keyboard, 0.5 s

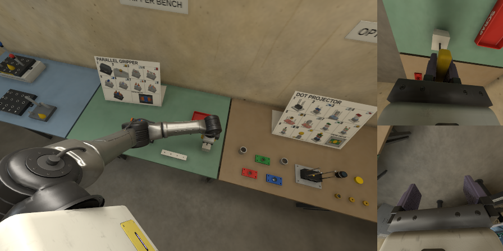R 469 532 -236, 0 100 0, 71 0 -71, 94. L 107 791 300, 0 100 0, 25 0 97, 17. Base. Head 45 64. Camera 941, 0 90 44, 100 0 0

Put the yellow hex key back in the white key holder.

L> f13 x10
